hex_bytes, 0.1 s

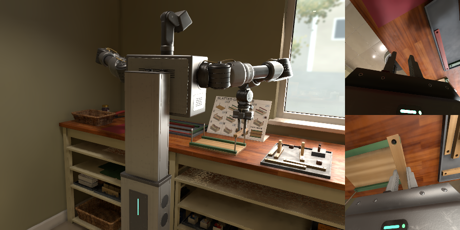R 425 388 1560, 0 100 0, 85 0 -53, 21. L -231 305 1876, 0 100 0, 97 0 25, 33. Base. Camera 515, 1 19 98, 100 -3 0

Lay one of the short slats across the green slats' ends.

806801908800800800FFF800800800800800800B33800800800
